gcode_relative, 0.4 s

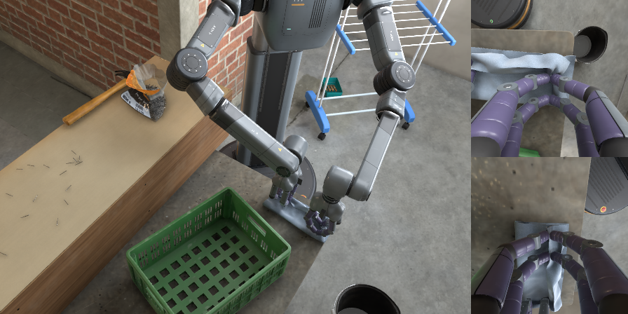R 527 -129 18, 0 1 -100, -71 71 0, 0, tips 22 -9 175, 22 10 174, -22 10 175, -22 -9 175. L 672 -36 22, 0 0 -100, 71 71 0, 0, tips 22 10 175, 22 -9 175, -22 -7 174, -22 7 174. Camera 1405 -593 1354, -62 19 -76, 22 97 7

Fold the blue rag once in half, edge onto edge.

T1 G91 G1 X0.0 Y0.3 Z-0.5
T2 G91 G1 X0.1 Y0.0 Z-2.8
